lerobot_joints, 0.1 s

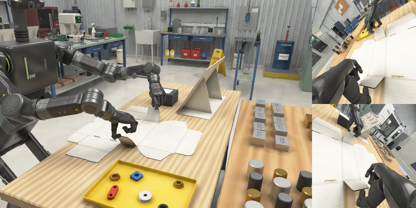R joints 68 19 -37 50 72 -70 -44, 669 -147 59, 7 10 -99, 57 82 12, 23, tips 16 21 105, 17 75 108, 6 43 75, -10 40 67, -21 39 60. L joints 66 20 -35 52 70 -71 -43, 666 165 58, 8 -10 -99, -59 80 -12, 26, tips 15 -19 106, 17 -75 107, 6 -44 74, -10 -40 66, -21 -39 60. Torso joints 283. Base. Camera 1115 -910 538, -36 86 -36, 92 38 1
{"right_j1.pos": 67.9, "right_j2.pos": 18.6, "right_j3.pos": -37.2, "right_j4.pos": 49.6, "right_j5.pos": 71.6, "right_j6.pos": -69.9, "right_j7.pos": -43.5, "right_grip.pos": 24, "right_thumb_x.pos": 16.3, "right_thumb_y.pos": 20.8, "right_thumb_z.pos": 105.1, "right_index_x.pos": 16.7, "right_index_y.pos": 74.5, "right_index_z.pos": 107.9, "right_middle_x.pos": 6.2, "right_middle_y.pos": 43.4, "right_middle_z.pos": 74.7, "right_ring_x.pos": -9.9, "right_ring_y.pos": 40.2, "right_ring_z.pos": 66.5, "right_little_x.pos": -20.8, "right_little_y.pos": 39.3, "right_little_z.pos": 59.8, "left_j1.pos": 66.1, "left_j2.pos": 20.5, "left_j3.pos": -35.0, "left_j4.pos": 52.1, "left_j5.pos": 70.4, "left_j6.pos": -70.6, "left_j7.pos": -42.7, "left_grip.pos": 27, "left_thumb_x.pos": 14.8, "left_thumb_y.pos": -18.6, "left_thumb_z.pos": 106.2, "left_index_x.pos": 16.5, "left_index_y.pos": -74.8, "left_index_z.pos": 107.2, "left_middle_x.pos": 6.1, "left_middle_y.pos": -43.6, "left_middle_z.pos": 74.3, "left_ring_x.pos": -9.8, "left_ring_y.pos": -40.2, "left_ring_z.pos": 66.4, "left_little_x.pos": -21.4, "left_little_y.pos": -38.8, "left_little_z.pos": 59.8, "t1.pos": 283.4, "forward.pos": 0.0, "left.pos": 0.0, "turn_left.pos": 0.0}

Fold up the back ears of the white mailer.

{"right_j1.pos": 67.2, "right_j2.pos": 17.2, "right_j3.pos": -38.8, "right_j4.pos": 52.7, "right_j5.pos": 67.3, "right_j6.pos": -67.1, "right_j7.pos": -34.1, "right_grip.pos": 24, "right_thumb_x.pos": 20.7, "right_thumb_y.pos": 21.2, "right_thumb_z.pos": 104.9, "right_index_x.pos": 16.7, "right_index_y.pos": 74.7, "right_index_z.pos": 108.0, "right_middle_x.pos": 6.0, "right_middle_y.pos": 43.4, "right_middle_z.pos": 74.2, "right_ring_x.pos": -9.8, "right_ring_y.pos": 40.3, "right_ring_z.pos": 66.2, "right_little_x.pos": -20.6, "right_little_y.pos": 39.5, "right_little_z.pos": 60.1, "left_j1.pos": 65.6, "left_j2.pos": 19.5, "left_j3.pos": -37.9, "left_j4.pos": 55.8, "left_j5.pos": 66.8, "left_j6.pos": -67.2, "left_j7.pos": -32.7, "left_grip.pos": 24, "left_thumb_x.pos": 20.8, "left_thumb_y.pos": -21.6, "left_thumb_z.pos": 105.2, "left_index_x.pos": 16.5, "left_index_y.pos": -74.9, "left_index_z.pos": 107.2, "left_middle_x.pos": 6.2, "left_middle_y.pos": -43.7, "left_middle_z.pos": 74.8, "left_ring_x.pos": -9.8, "left_ring_y.pos": -40.9, "left_ring_z.pos": 66.0, "left_little_x.pos": -21.2, "left_little_y.pos": -38.8, "left_little_z.pos": 59.8, "t1.pos": 282.5, "forward.pos": 0.0, "left.pos": 0.1, "turn_left.pos": 0.0}
